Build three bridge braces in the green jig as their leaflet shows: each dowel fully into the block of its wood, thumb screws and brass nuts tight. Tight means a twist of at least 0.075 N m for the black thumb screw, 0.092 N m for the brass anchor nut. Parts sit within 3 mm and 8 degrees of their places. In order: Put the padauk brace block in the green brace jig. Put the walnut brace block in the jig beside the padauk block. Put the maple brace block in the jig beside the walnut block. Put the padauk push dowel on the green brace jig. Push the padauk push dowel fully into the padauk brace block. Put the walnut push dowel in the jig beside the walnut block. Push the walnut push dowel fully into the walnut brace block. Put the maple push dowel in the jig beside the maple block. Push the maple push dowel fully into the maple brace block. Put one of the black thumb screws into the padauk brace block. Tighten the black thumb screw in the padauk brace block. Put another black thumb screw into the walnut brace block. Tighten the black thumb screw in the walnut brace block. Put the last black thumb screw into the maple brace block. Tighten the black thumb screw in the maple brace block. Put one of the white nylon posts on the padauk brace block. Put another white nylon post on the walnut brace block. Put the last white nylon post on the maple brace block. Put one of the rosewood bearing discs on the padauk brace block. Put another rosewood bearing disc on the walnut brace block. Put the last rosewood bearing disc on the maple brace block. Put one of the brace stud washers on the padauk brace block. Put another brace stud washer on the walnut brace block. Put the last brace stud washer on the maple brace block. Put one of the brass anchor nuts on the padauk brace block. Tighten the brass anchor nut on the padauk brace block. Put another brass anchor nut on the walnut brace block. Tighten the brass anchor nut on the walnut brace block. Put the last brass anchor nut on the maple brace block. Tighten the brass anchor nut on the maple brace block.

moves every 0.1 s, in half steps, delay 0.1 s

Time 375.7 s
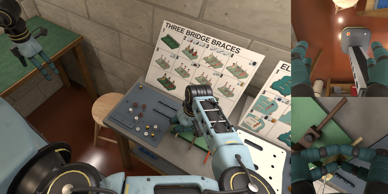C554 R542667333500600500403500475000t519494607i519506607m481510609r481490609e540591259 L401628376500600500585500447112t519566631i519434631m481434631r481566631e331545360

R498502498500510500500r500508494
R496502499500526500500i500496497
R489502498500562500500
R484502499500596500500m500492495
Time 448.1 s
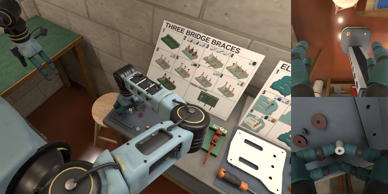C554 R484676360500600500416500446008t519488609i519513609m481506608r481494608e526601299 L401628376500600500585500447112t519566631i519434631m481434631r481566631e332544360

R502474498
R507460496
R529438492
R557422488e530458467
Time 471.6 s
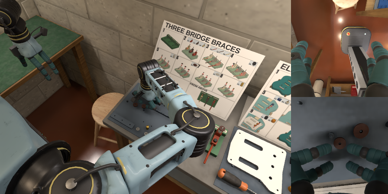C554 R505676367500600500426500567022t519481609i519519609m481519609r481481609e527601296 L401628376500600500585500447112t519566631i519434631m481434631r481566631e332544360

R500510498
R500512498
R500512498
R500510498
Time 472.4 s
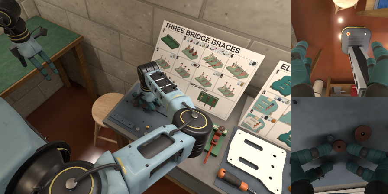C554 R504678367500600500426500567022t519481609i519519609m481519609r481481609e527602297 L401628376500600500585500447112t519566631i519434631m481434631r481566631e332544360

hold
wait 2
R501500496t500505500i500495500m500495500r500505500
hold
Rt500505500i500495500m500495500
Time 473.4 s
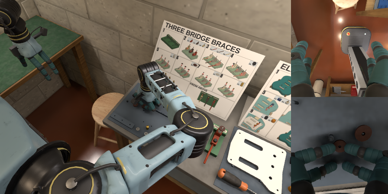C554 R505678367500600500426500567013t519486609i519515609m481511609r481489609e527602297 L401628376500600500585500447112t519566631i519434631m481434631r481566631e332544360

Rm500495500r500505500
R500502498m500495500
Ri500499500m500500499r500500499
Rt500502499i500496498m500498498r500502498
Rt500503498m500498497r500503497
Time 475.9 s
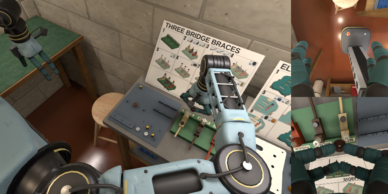C554 R553649344499600501426499567010t519487608i519513608m481505608r481494608e540589268 L401628376500600500585500447112t519566631i519434631m481434631r481566631e331545360

R546512476
R522512487
hold
hold
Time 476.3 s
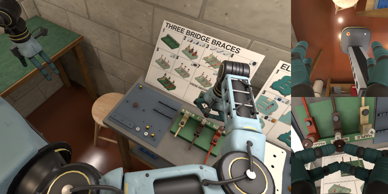C554 R563650339499600500426499567010t519487608i519513608m481505608r481494608e540589266 L401628376500600500585500447112t519566631i519434631m481434631r481566631e331545360

R500500498500500498500
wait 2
R498500498
R498504498
R498508498500502500500
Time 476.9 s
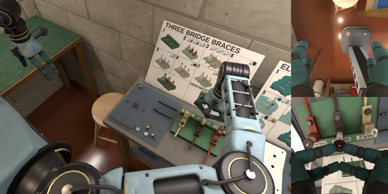C554 R563650339500600500426500567010t519487608i519513608m481505608r481494608e540589266 L401628376500600500585500447112t519566631i519434631m481434631r481566631e332545360

R498510498
R498512498
R498512498i500493495
R498512500500500500500
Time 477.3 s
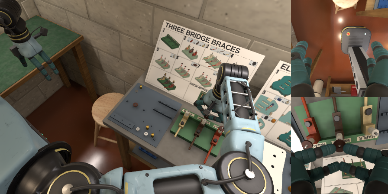C554 R563652339500600500426500567010t519487608i519513608m481505608r481494608e540590266 L401628376500600500585500447112t519566631i519434631m481434631r481566631e332545360

R498510500
R498510498
R498512498e499500506
R500512498e499500506
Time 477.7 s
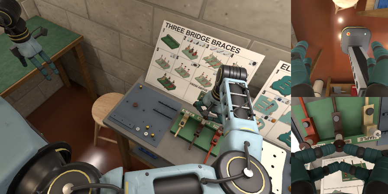C554 R563654339500600500426500567010t519487608i519513608m481505608r481494608e540591267 L401628376500600500585500447112t519566631i519434631m481434631r481566631e332545360

R500512498e499500506
R498512498e499504504
R498512498e499504504
R498512498e499502504 Le500504500
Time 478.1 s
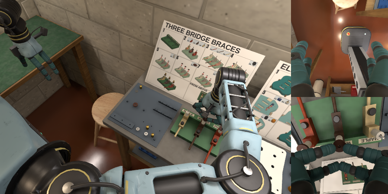C554 R563656339500600500426500567010t519487608i519513608m481505608r481494608e540591267 L401628376500600500585500447112t519566631i519434631m481434631r481566631e332544361

R498512498
R500510498
hold
hold
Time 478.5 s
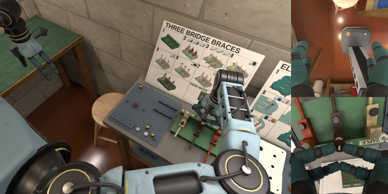C554 R563659339500600500426500567010t519487608i519513608m481505608r481494608e540591267 L401628376500600500585500447112t519566631i519434631m481434631r481566631e332544360

hold
Rt500502499i500496498m500496498r500504498
Rt500501500i500499500m500499500r500501500
Rt500498500i500502500m500502500r500498500
R498502498t500496500i500504500m500504499r500496499
Rt500492500i500508500m500510499r500490499
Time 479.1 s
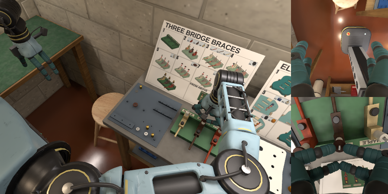C554 R563659339500600500426500567011t519486608i519514608m481507609r481493609e540591267 L401628376500600500585500447112t519566631i519434631m481434631r481566631e332544360

Ri500508501m500511500r500490500
Rt500498501i500503501r500492501
Ri500499501
R500494498
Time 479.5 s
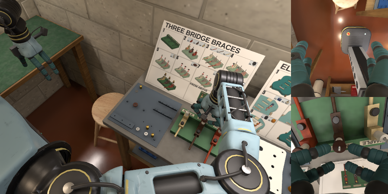C554 R563659339500600500426500567024t519480609i519520609m481517609r481483609e540591267 L401628376500600500585500447112t519566631i519434631m481434631r481566631e332544360

R500484498i500499500
R490474502r500499500
R472462510500498500500
R443460522500496500500
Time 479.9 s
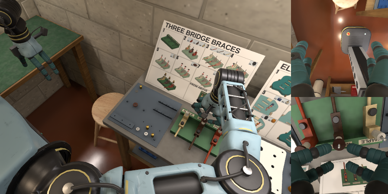C554 R563657339500600500426500567022t519481609i519519609m481518609r481482609e540591267 L401628376500600500585500447112t519566631i519434631m481434631r481566631e332544360

R408468538500492500500
R380482551500490500500m500501500r500499500
R361494557500490500500
R353504560500490502500i500501500e488504558
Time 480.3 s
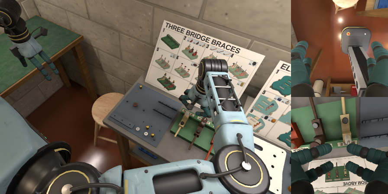C554 R548652346501600500423501564022t519481609i519519609m481519609r481481609e540590269 L401628376500600500585500447112t519566631i519434631m481434631r481566631e332544360

R351512561500490502500e483504571
R351518561500490502500e476510579
R351524559500490502500e471514582
R353532558500490502500e462520588
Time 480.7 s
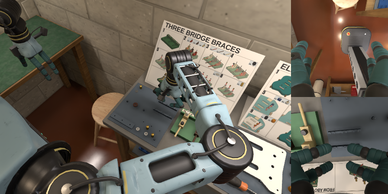C554 R524654356501600500420501560023t519481609i519520609m481519609r481481609e537591280 L401628376500600500585500447112t519566631i519434631m481434631r481566631e332544360

R358540555500490502500e455522587
R372548550500490500500
R394556541500492500500
R423556531502494502500
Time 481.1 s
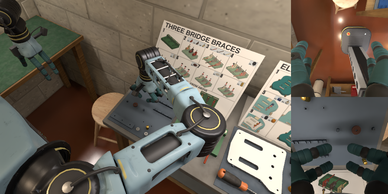C554 R502661366501600499417501555023t519481609i519520609m481519609r481481609e530594294 L401628376500600500585500447112t519566631i519434631m481434631r481566631e332544360

R454550516502496502500
R478538505
hold
hold
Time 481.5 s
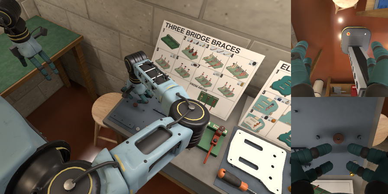C554 R494669369500600499416501554023t519481609i519520609m481519609r481481609e525598301 L401628377500600500585500447112t519566631i519434631m481434631r481566631e332544360

hold
hold
R502508498
R503518497
R503528497
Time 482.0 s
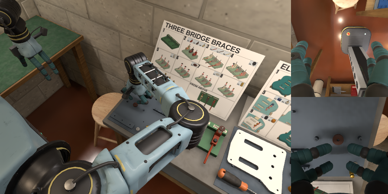C554 R494670369500600500415500553023t519481609i519520609m481519609r481481609e525599301 L401628376500600500585500447112t519566631i519434631m481434631r481566631e332544360

R503530495
R501526496
R502518498
hold
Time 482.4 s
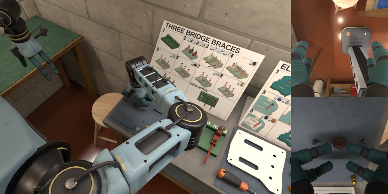C554 R494674369500600500416500554023t519481609i519520609m481519609r481481609e524601301 L401628376500600500585500447112t519566631i519434631m481434631r481566631e332544360

R500504498
hold
Rt500505500i500495500m500495500r500505500
hold
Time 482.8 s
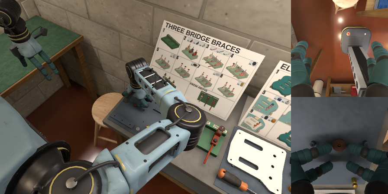C554 R494676369500600500416500553023t519481609i519520609m481519609r481481609e524602301 L401628376500600500585500447112t519566631i519434631m481434631r481566631e332544360

Rt500505500i500495500m500495500r500505500
Rt500503500i500495500m500495500r500505500
Rt500499500i500501500m500495500r500505500
Rt500499500i500501500m500495500r500505500
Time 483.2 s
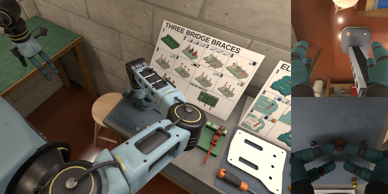C554 R494676369500600500415500553013t519486609i519515609m481514609r481486609e524602301 L401628376500600500585500447112t519566631i519434631m481434631r481566631e332544360

Rm500495500r500505500
Rm500495500r500505500
Rm500495500r500505500
Rt500501499i500499499m500500499r500501499
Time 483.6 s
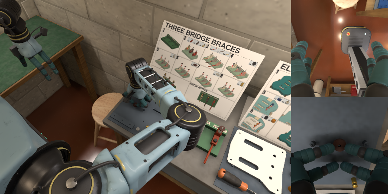C554 R494676369500600500415500553014t519485609i519516609m481508609r481492609e524602301 L401628376500600500585500447112t519566631i519434631m481434631r481566631e332544360

Rt500503499i500496498m500498498r500502498
Rm500499498
Rt500502499m500498498
Rt500502499i500497499m500497498r500503498
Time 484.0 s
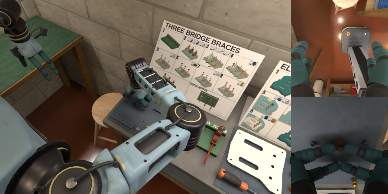C554 R494676369500600500415500553011t519487609i519514608m481507608r481493608e524602301 L401628376500600500585500447112t519566631i519434631m481434631r481566631e332544360

Ri500496498
R500498498i500497499m500498499r500502499
R500494498m500498499
R502482498
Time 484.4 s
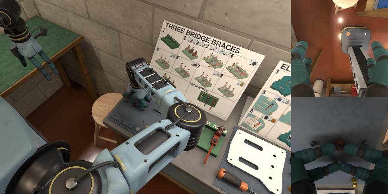C554 R494676369500600500415500553011t519487609i519514608m481507608r481494608e524602301 L401628376500600500585500447112t519566631i519434631m481434631r481566631e332544360

R503466495
R522444489
R553422478e535458464
R585410467i500496498e545452445
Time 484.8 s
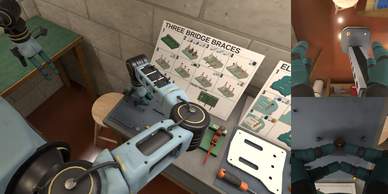C554 R496670368500600500415500553011t519487609i519514609m481507608r481494608e525600300 L401628377500600500585500447112t519566631i519434631m481434631r481566631e332544360

R613412457t500503499i500495497m500497498r500503498e549452432
R632422449m500496498
R642432447t500504498i500494496m500496497r500504497
R647444444t500504497m500495497r500505496
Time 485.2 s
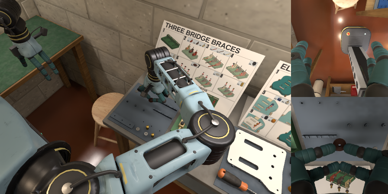C554 R514656362500600501415500553011t519487609i519514609m481506608r481494608e533593289 L401628376500600500585500447112t519566631i519434631m481434631r481566631e331545360

R647454444500500500500t500505497i500493496r500506496
R638466448i500493495m500495496
R623480453e513484454
R594494463e507492474
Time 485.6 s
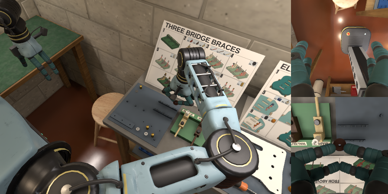C554 R537649353499600501415499553011t519487609i519514609m481506608r481494608e538589277 L401628376500600500585500447112t519566631i519434631m481434631r481566631e331545360

R562508474e503500487
R533514485e502502498
Rt500503498i500495497m500497498r500503498e500504502
Rt500502499i500497498m500499500r500501499
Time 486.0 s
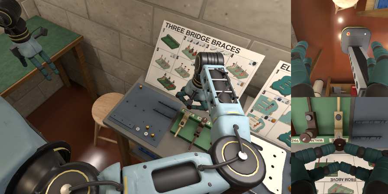C554 R548650349499600500415499553011t519487609i519514609m481506608r481494608e539589273 L401628376500600500585500447112t519566631i519434631m481434631r481566631e332544361

hold
hold
Rm500498499
hold
hold
R498498498
hold
R498498498
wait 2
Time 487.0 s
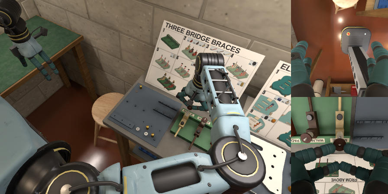C554 R548650349500600500415500553011t519487609i519514609m481506608r481493608e539589273 L401628376500600500585500447112t519566631i519434631m481434631r481566631e332544360

R498502498
R498506498
R498508498498500500500
R500510498
R500512498
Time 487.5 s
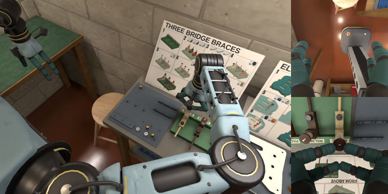C554 R548651349500600500415500553011t519487609i519514609m481506608r481493608e539589273 L401628376500600500585500447112t519566631i519434631m481434631r481566631e332544360

R498512500
R498512500
R498512500
R498512498
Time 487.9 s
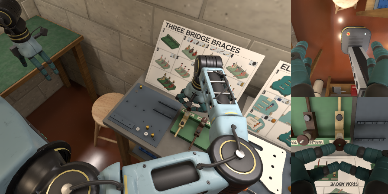C554 R548653349499600499415500553011t519487609i519514609m481506608r481493608e539590274 L401628376500600500585500447112t519566631i519434631m481434631r481566631e332544360

R500512498
R500512498
R500512498
R498512498
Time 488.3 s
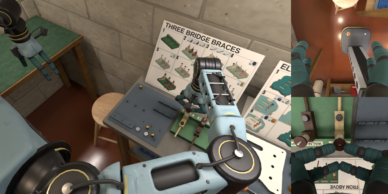C554 R548656349500600499415500553011t519487609i519514609m481506608r481493608e539591274 L401628376500600500585500447112t519566631i519434631m481434631r481566631e332544360

R498512498
R498512498
R500512498
R500510498
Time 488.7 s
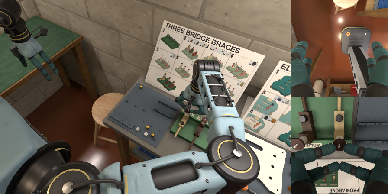C554 R548658349500600499415500553011t519487609i519514609m481506608r481493608e538592274 L401628376500600500585500447112t519566631i519434631m481434631r481566631e332544360

hold
R500498498i500496497m500498498r500503498
Rt500503498i500495497m500497498
hold
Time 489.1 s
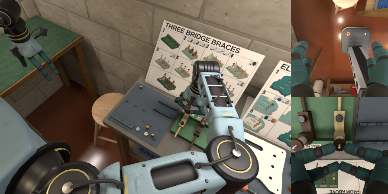C554 R548659349500600499415500553011t519487609i519514608m481506608r481494608e538592274 L401628376500600500585500447112t519566631i519434631m481434631r481566631e332544360

hold
hold
hold
Rt500502499i500496498m500498499r500502499
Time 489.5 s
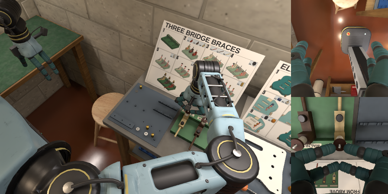C554 R548658349500600499415500553011t519487609i519514609m481506608r481494608e538592274 L401628376500600500585500447112t519566631i519434631m481434631r481566631e332544360

R498500498t500501499i500498499m500499499r500501499
Rt500500499i500500499m500500499r500500499
Rt500498500i500502500m500502500r500498500
Rt500495500i500505500m500504500r500496500
Rt500493500i500507500m500512500r500489500
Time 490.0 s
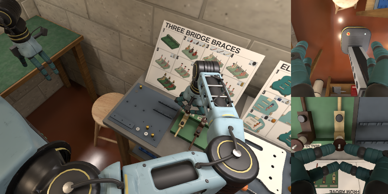C554 R548659349500600499415500553013t519486609i519515608m481507608r481492608e538592274 L401628376500600500585500447112t519566631i519434631m481434631r481566631e332544360

Rt500496500i500503500r500489500
Rm500509501r500492501
Ri500500501m500504501
R498492498
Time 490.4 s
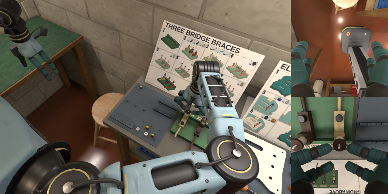C554 R548659349500600499415500553022t519481609i519519608m481518609r481482609e538592274 L401628376500600500585500447112t519566631i519434631m481434631r481566631e332544360

R498484498502500500500r500499500
R488474492502502498500
R472468486502506498500
R445470473500514500500i500499500
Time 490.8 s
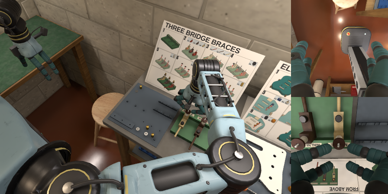C554 R547656349500600500416500554023t519481609i519520609m481519609r481481609e539591273 L401628376500600500585500447112t519566631i519434631m481434631r481566631e332544360

R417482459500520500500
R392496448500526500500t500501500i500498499m500498499r500502499
R379508442500530500500t500503499i500496498m500496498r500504498
R372518440498532502500t500501500i500499500m500499500r500501500
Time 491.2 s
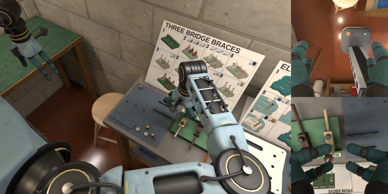C554 R534654343501600501422501563021t519481609i519518609m481518609r481481609e540590267 L401628376500600500585500447112t519566631i519434631m481434631r481566631e332544360

R372526438498534502500t500502499i500496499m500497499r500503499e501506477
R374536439498532502500t500500501i500499500m500500501r500500501
R379544440498532502500t500502499i500497498m500497498r500503498
R392550448499528504500t500500501i500499500m500499500r500501500
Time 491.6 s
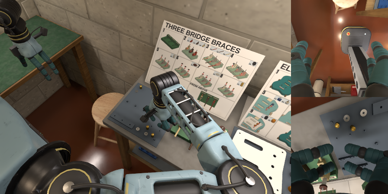C554 R513658333502600501435501576016t519483608i519516608m481516608r481484608e540592263 L401628376500600500585500447112t519566631i519434631m481434631r481566631e332544360

R413556457501522504500t500502499i500497499m500497499r500503499
R440554470500514502500t500500501i500500501m500500501r500500501
R466544483t500502499i500497499m500497499r500503499
R484530491t500500501i500502502m500501502r500499502
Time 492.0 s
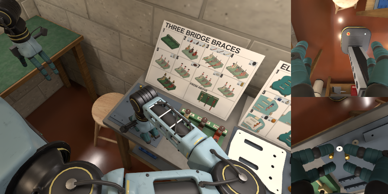C554 R500667327501600500445500584014t519484608i519514608m481514608r481486608e539596263 L401628376500600500585500447112t519566631i519434631m481434631r481566631e332544360

hold
hold
R500502498
Rm500501500
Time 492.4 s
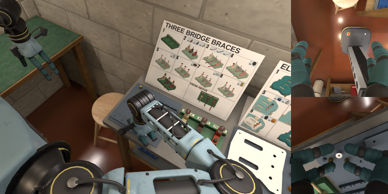C554 R499670327501600500445500584015t519484609i519515609m481515609r481485609e539597264 L401628376500600500585500447112t519566631i519434631m481434631r481566631e332544360

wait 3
R500508498500502500500
R500518500498502502500
R502526500
R502530500
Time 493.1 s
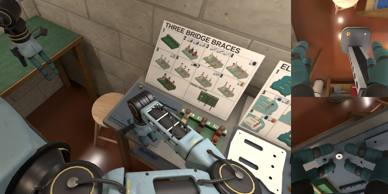C554 R499671327500600500446500584015t519484609i519515609m481516609r481485609e539598264 L401628376500600500585500447112t519566631i519434631m481434631r481566631e332544360

R502526498
R500518498
hold
R498504498
